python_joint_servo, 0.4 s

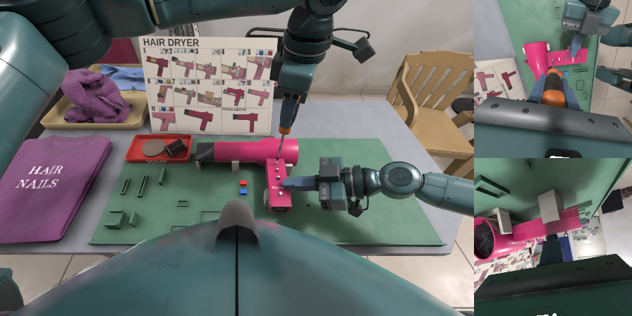R joints 44 74 -78 125 122 -20 -69, 354 -124 93, 24 86 -46, -96 27 0, 0. L joints 105 -4 -91 76 104 -91 149, 423 -103 245, 1 0 -100, -94 35 -1, 29. Torso joints 407. Base. Head 0 52. Camera 104 0 508, 62 0 -78, 0 -100 0
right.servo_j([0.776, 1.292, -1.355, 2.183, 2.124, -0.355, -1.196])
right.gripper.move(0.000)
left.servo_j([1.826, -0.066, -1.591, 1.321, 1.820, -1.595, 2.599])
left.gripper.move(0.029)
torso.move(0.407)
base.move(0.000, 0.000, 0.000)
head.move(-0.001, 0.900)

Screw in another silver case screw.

right.servo_j([0.779, 1.288, -1.363, 2.176, 2.112, -0.359, -1.187])
left.servo_j([1.787, -0.067, -1.594, 1.314, 1.787, -1.585, 2.059])
left.gripper.move(0.000)
